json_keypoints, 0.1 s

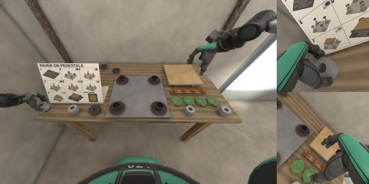R 512 -290 324, 0 0 -100, 98 18 0, 84, tips 15 -3 125, 24 96 126, 6 97 125, -10 40 66, -21 40 59. L 442 623 83, 0 0 -100, -96 -29 0, 50, tips 15 -10 125, 24 -74 125, 6 -75 125, -10 -40 59, -21 -39 53. Base. Head 0 45. Camera 107 0 589, 66 0 -75, 0 -100 0
{"right": {"points": [511.6, -290.1, 444.3, 460.3, -299.3, 324.3, 563.1, -280.8, 324.4], "thumb": [15.1, -2.8, 124.5], "index": [24.1, 96.5, 125.7], "middle": [5.8, 96.8, 125.5], "ring": [-10.3, 40.0, 66.1], "little": [-21.1, 39.5, 59.3]}, "left": {"points": [442.5, 622.5, 203.4, 408.8, 612.4, 83.5, 475.6, 632.6, 83.3], "thumb": [14.6, -9.8, 124.6], "index": [24.3, -73.9, 125.4], "middle": [6.4, -75.4, 125.1], "ring": [-10.0, -40.2, 59.1], "little": [-20.9, -39.2, 53.2]}, "base": [0.0, 0.0, 0.000], "head": [-0.001, 0.785]}

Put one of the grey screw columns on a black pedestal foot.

{"right": {"points": [511.6, -290.6, 444.2, 460.4, -299.7, 324.2, 563.2, -281.2, 324.3], "thumb": [15.1, -2.9, 124.4], "index": [24.1, 96.7, 125.7], "middle": [5.8, 96.8, 125.3], "ring": [-10.3, 40.1, 65.4], "little": [-20.9, 39.6, 59.3]}, "left": {"points": [442.6, 602.5, 227.1, 416.3, 593.9, 107.1, 468.3, 611.2, 107.0], "thumb": [17.2, -44.2, 117.4], "index": [22.0, -56.1, 121.3], "middle": [6.0, -58.2, 119.9], "ring": [-10.0, -41.0, 57.5], "little": [-20.5, -39.9, 52.2]}, "base": [0.0, -0.1, 0.000]}
